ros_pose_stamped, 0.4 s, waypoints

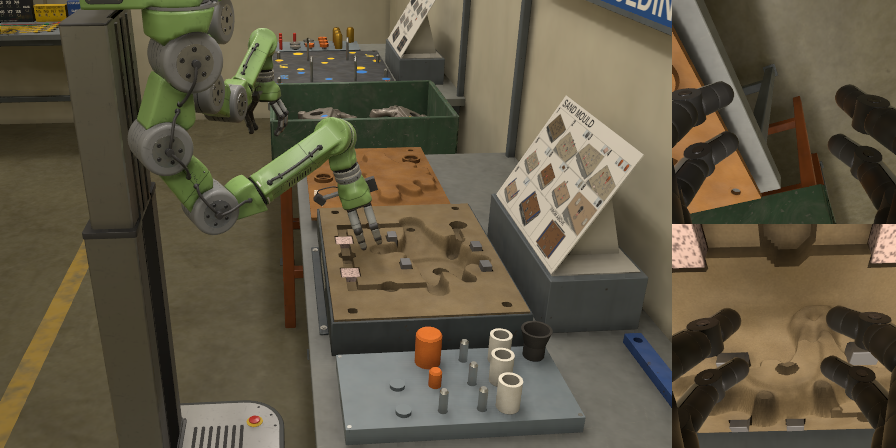R 443 -57 139, 31 1 -95, -1 100 1, 52, tips 19 -34 147, 18 34 146, -18 33 146, -18 -33 146. L 201 560 195, 0 0 -100, -95 32 0, 63, tips 18 39 147, 18 -39 147, -18 -39 147, -18 39 147. Base. Camera 262 -1553 891, 6 90 -43, 100 -7 0
right_pose: {position: {x: 0.4430, y: -0.0571, z: 0.1390}, orientation: {x: -0.006, y: 0.988, z: 0.007, w: 0.156}}
right_gripper: {position: 0.0523}
right_thumb: {thumb_x: 0.0185, thumb_y: -0.0341, thumb_z: 0.1468}
right_index: {index_x: 0.0184, index_y: 0.0343, index_z: 0.1465}
right_middle: {middle_x: -0.0184, middle_y: 0.0329, middle_z: 0.1463}
right_ring: {ring_x: -0.0184, ring_y: -0.0329, ring_z: 0.1463}
left_pose: {position: {x: 0.2013, y: 0.5601, z: 0.1953}, orientation: {x: 0.584, y: -0.812, z: 0.000, w: 0.000}}
left_gripper: {position: 0.0627}
left_thumb: {thumb_x: 0.0184, thumb_y: 0.0394, thumb_z: 0.1466}
left_index: {index_x: 0.0184, index_y: -0.0393, index_z: 0.1465}
left_middle: {middle_x: -0.0184, middle_y: -0.0393, middle_z: 0.1465}
left_ring: {ring_x: -0.0184, ring_y: 0.0393, ring_z: 0.1465}
base: {forward: 0.0000, left: 0.0000, turn_left: 0.000}

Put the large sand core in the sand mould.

right_pose: {position: {x: 0.4917, y: -0.1960, z: 0.1420}, orientation: {x: -0.005, y: 0.996, z: 0.001, w: 0.089}}
right_gripper: {position: 0.0517}
right_thumb: {thumb_x: 0.0185, thumb_y: -0.0346, thumb_z: 0.1462}
right_index: {index_x: 0.0184, index_y: 0.0342, index_z: 0.1463}
right_middle: {middle_x: -0.0184, middle_y: 0.0335, middle_z: 0.1463}
right_ring: {ring_x: -0.0184, ring_y: -0.0333, ring_z: 0.1464}
left_pose: {position: {x: 0.2016, y: 0.5605, z: 0.1949}, orientation: {x: 0.584, y: -0.812, z: 0.000, w: 0.000}}
left_thumb: {thumb_x: 0.0184, thumb_y: 0.0388, thumb_z: 0.1466}
left_index: {index_x: 0.0184, index_y: -0.0396, index_z: 0.1465}
left_middle: {middle_x: -0.0184, middle_y: -0.0392, middle_z: 0.1466}
left_ring: {ring_x: -0.0184, ring_y: 0.0392, ring_z: 0.1466}
base: {forward: 0.0000, left: 0.0001, turn_left: 0.000}
